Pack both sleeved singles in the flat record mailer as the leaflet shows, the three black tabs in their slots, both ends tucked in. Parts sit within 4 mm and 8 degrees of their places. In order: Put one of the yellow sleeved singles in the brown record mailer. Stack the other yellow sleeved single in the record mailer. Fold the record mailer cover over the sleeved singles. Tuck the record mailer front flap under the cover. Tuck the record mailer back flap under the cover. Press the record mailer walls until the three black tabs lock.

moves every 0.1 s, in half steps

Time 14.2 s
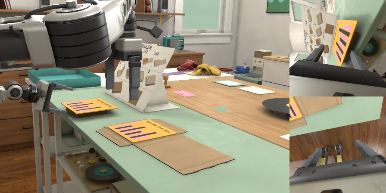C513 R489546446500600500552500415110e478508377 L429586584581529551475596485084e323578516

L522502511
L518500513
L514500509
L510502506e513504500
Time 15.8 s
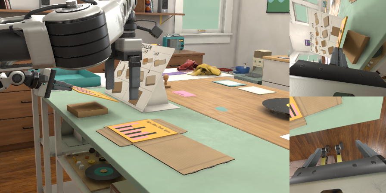C513 R489546446500600500552500415110e478508377 L431571582581530551475596485003e327577520

L515448416
L525454401
L534460397500498500500
L544470398e563532452
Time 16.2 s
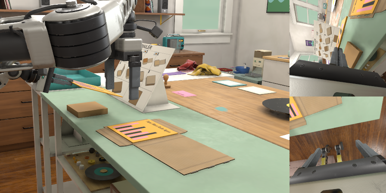C513 R489546446500600500552500415110e478508377 L436563563580530552475595484003e334583512

L553478403e572530447
L562490411501500497500
L568500418
L576514425
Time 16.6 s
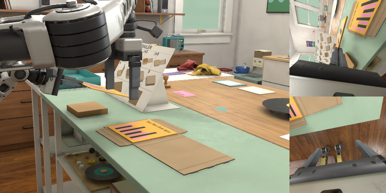C513 R489546446500600500552500415110e478508377 L450560542580529553476596484003e349589500

L584526432500500500500
L593536440
L598544447500498500500
L599548453
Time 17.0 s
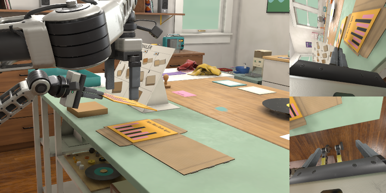C513 R489546446500600500552500415110e478508377 L470568530579529554476596484003e364589490

L593552458e557488471
L569554469e535490493
L544552480e517494498
L520542492e503498496
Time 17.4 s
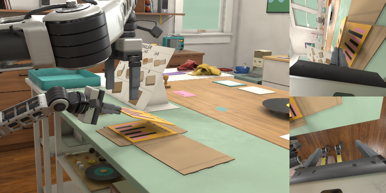C513 R489546446500600500552500415110e478508377 L484579524579529554476596484003e372587486

L507530496e498502496
L500516500
L498506501
hold
hold
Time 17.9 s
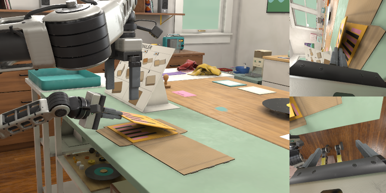C513 R489546446500600500552500415110e478508377 L484582524579529554476596484003e372587485

L499504503
L499510503
L497514504
L497514504498500501515
